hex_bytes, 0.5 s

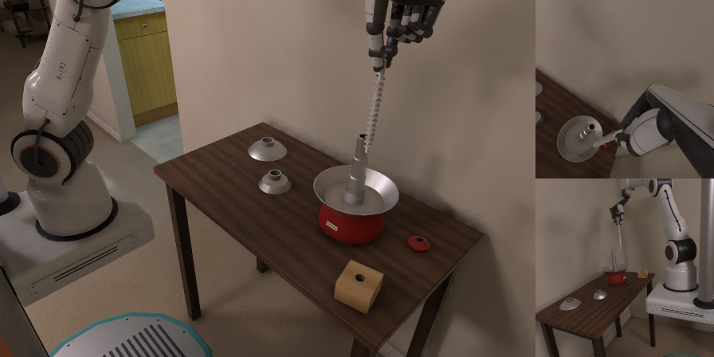R 229 254 775, 0 100 -1, 73 1 68, 0, tips 22 50 176, 23 78 178, 9 64 89, -15 61 80, -32 60 72. Camera 741, 0 57 82, 100 -1 0

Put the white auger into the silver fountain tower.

A10A57679800800800FFF800800800800800800800800800800800800800800800
